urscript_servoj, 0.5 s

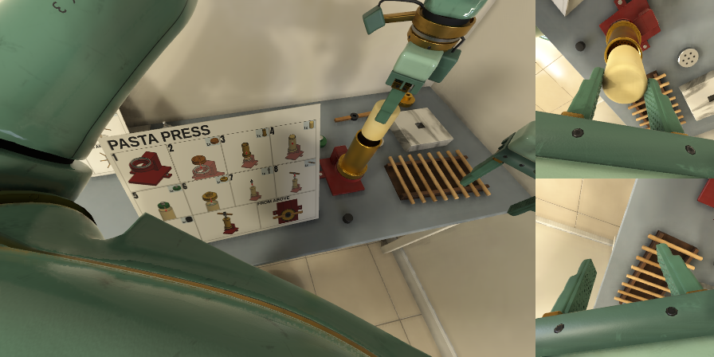R joints 115 55 -109 113 -112 99 -133, 444 -260 222, 0 0 -100, 37 93 0, 69. L joints 117 -3 -108 65 147 -99 -7, 515 -46 275, 0 0 -100, 98 -17 0, 46. Torso joints 331. Base. Camera 130 28 551, 46 21 -86, 42 -91 0
servoj([2.0140, 0.9566, -1.9016, 1.9746, -1.9619, 1.7332, -2.3156]) # right
rq_move(96) # right
servoj([2.0477, -0.0523, -1.8846, 1.1296, 2.5589, -1.7258, -0.1202]) # left
rq_move(148) # left
set_torso([0.331])
set_base([0.000, 0.000, 0.0000])

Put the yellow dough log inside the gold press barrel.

servoj([2.0142, 0.9572, -1.9015, 1.9755, -1.9620, 1.7333, -2.3152]) # right
servoj([2.0227, -0.0450, -1.8911, 1.1579, 2.5190, -1.6906, -0.1158]) # left
rq_move(161) # left
